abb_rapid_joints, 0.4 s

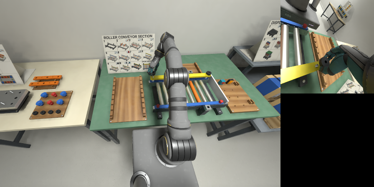R joints 3 53 -6 44 32 110 -133, 523 27 964, 0 0 -100, -63 78 0, 26, tips 13 20 104, 20 59 105, 5 58 105. Torso joints 505. Base. Camera 12 153 1466, 57 -4 -82, -7 -100 0
MoveAbsJ [2.5,53.3,-6.3,43.8,31.6,109.5,-132.9], vmax, fine, tool0;
g_MoveTo 26.4;
Set_thumb [12.7,19.7,104.1];
Set_index [20.3,59.3,105.1];
Set_middle [5.4,58.0,104.9];
Set_torso [504.7];
Set_base [0.0,0.0,0.0];

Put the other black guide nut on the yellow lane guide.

MoveAbsJ [3.3,55.2,-6.1,44.1,31.2,108.6,-134.9], vmax, fine, tool0;
g_MoveTo 11.4;
Set_thumb [14.3,35.0,100.6];
Set_index [19.1,50.7,103.2];
Set_middle [5.2,50.5,102.3];
Set_base [0.0,-0.1,0.0];
